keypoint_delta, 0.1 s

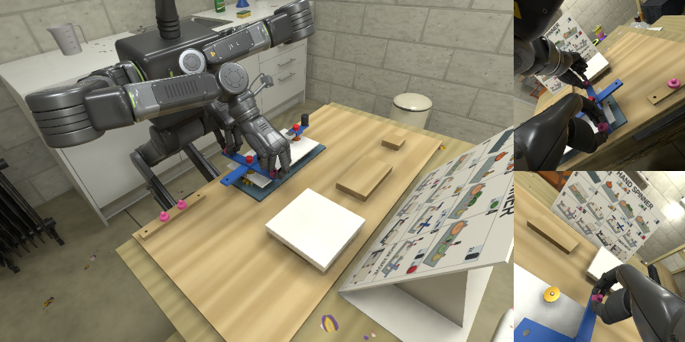R 9 427 515, 1 100 -1, 72 -1 -69, 10, tips 15 35 123, 24 58 124, 6 63 124, -10 43 56, -22 41 51. L -112 427 619, 1 100 0, -72 1 69, 12, tips 15 -33 124, 24 -60 125, 7 -61 124, -10 -43 56, -22 -42 51. Base. Camera 519, -5 64 77, 100 8 0

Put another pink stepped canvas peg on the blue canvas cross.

R501499498505501492490501507t503529487i497487495m500485494r500500500l501499501 L501499499509499495491499511t503471488i497512496m499512495r500500500l500500500 B500500500
